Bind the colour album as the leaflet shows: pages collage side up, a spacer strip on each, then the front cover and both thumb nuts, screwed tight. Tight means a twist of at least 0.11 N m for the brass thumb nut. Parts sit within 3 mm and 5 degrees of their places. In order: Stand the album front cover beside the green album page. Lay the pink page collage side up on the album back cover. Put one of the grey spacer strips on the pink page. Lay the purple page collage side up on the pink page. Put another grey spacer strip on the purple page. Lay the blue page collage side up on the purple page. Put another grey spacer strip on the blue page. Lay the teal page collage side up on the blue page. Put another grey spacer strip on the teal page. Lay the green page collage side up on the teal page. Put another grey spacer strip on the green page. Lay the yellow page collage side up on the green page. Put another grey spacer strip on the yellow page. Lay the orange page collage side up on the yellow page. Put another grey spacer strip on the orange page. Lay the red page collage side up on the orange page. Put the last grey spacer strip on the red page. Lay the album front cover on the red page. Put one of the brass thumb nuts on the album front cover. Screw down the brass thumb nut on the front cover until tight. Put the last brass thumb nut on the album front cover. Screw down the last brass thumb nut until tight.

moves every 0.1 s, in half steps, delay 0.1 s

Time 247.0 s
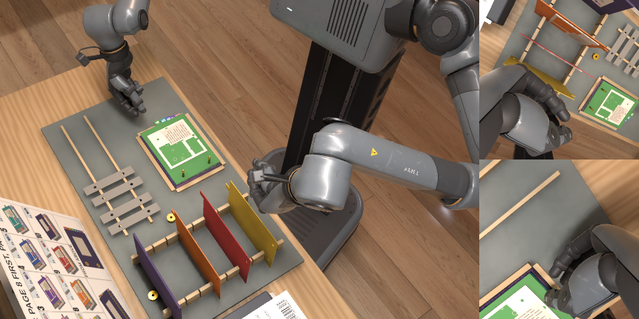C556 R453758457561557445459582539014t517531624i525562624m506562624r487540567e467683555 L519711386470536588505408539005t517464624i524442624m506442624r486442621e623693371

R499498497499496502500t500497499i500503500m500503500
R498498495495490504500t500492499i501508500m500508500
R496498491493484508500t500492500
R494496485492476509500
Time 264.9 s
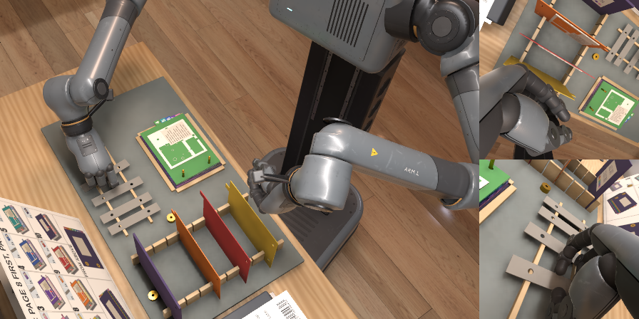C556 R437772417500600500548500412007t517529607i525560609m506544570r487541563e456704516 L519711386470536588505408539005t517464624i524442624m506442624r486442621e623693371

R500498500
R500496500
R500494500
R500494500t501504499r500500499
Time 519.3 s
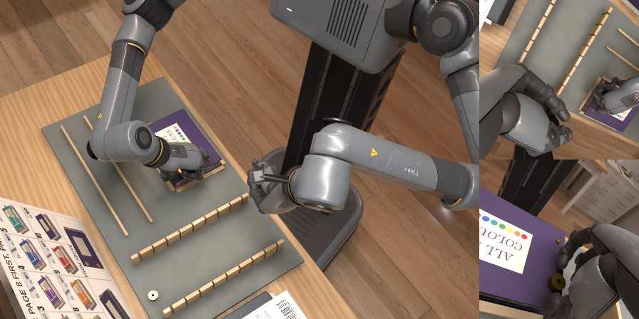C556 R483764416503600501592497539018t518522608i526570609m506544575r487540566e460707487 L519711386470536588505408539005t517464624i524442624m506442624r486442621e623693371

R501500503500464500500e503496474
R502500501500466500500e497484473
R501500503500466500500e491474472
R499500502500464500500e487470470
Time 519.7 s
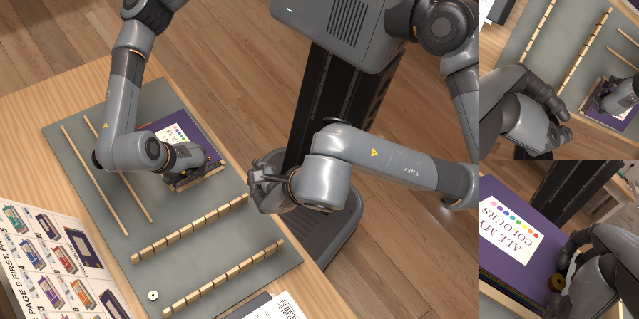C556 R483764417502600502581497559018t518522608i526570609m506544575r487540566e460706483 L519711386470536588505408539005t517464624i524442624m506442624r486442621e623693371

R499500502500464500500e489470471
R499500502500464500500e491470472
R501498503500466500500e491470472
R501498503500466500500e492470473
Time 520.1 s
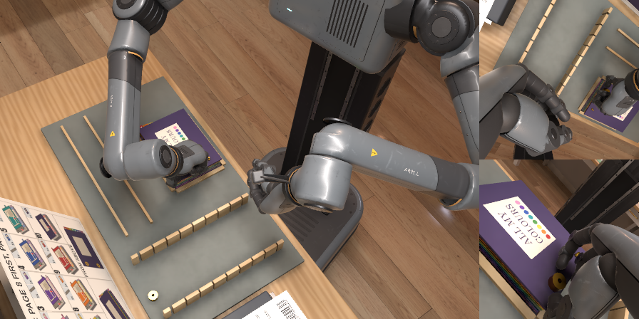C556 R483764417502600502562497579018t518522608i526570609m506544575r487540566e457699477 L519711386470536588505408539005t517464624i524442624m506442624r486442621e623693371

R501500503500464500500e495470472
R500500500500464500500e496470470
R500500500500464500500e497468473
R501498503500466500500e499468474
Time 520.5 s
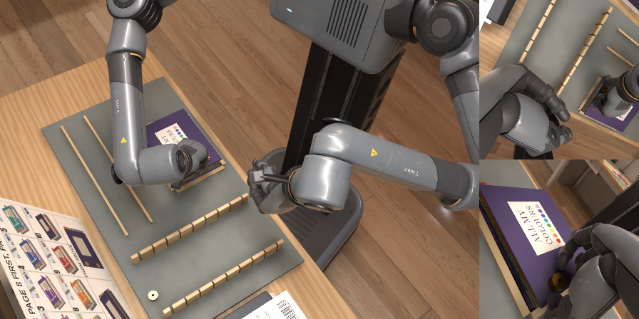C556 R483764417501600502535497594018t518522608i526570609m506544575r487540566e456691469 L519711386470536588505408539005t517464624i524442624m506442624r486442621e623693371

R501498503500466500500e501474478
R499500502500464500500e501478478
R499500502500464500500e501474478
R500500500500464500500e502476480
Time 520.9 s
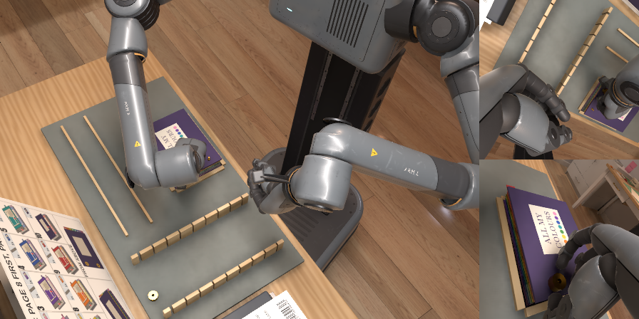C556 R483764418501600503509497600018t518522608i526570609m506544575r487540566e456685465 L519711386470536588505408539005t517464624i524442624m506442624r486442621e623693371

R500500500500464500500
R501500503499466502500
R499498502499466502500
R499498502500470500500
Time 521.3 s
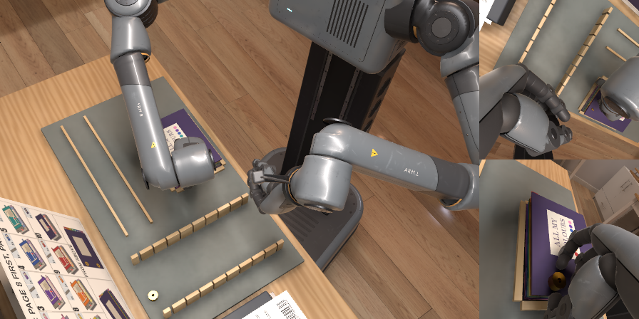C556 R483764418500600502486498599018t518522608i526570609m506544575r487540566e456683462 L519711386470536588505408539005t517464624i524442624m506442624r486442621e623693371

R499500502502478501500
R500500500502488501500
R500500500500496500500
hold
